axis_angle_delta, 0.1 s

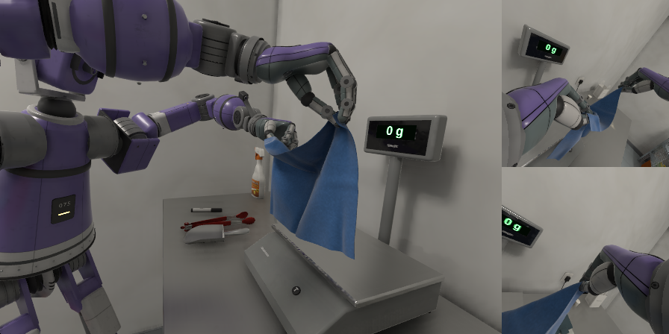R 691 48 1311, 58 9 -81, 80 11 59, 0, tips 14 41 125, 18 51 126, 3 48 125, -12 47 122. L 561 178 1251, 26 -87 -43, -96 -26 -6, 0, tips 15 -43 123, 22 -54 126, 4 -51 124, -13 -47 122. Camera 713 -319 1290, -40 90 -17, 91 41 4

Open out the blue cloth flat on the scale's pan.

right position: 0.4 0.7 -0.4; rotation: 0.08 -0.56 0.82 2.7; thumb: 0.3 2.3 -1.0; index: 0.1 -1.7 -0.7; middle: 0.2 -0.6 -0.4; ring: 0.0 0.1 0.0
left position: 0.0 1.1 0.4; rotation: 0.81 -0.34 0.48 5.6; thumb: 0.2 -1.7 -0.7; index: -0.2 1.5 -0.6; middle: 0.0 0.4 -0.1; ring: 0.0 0.0 0.0
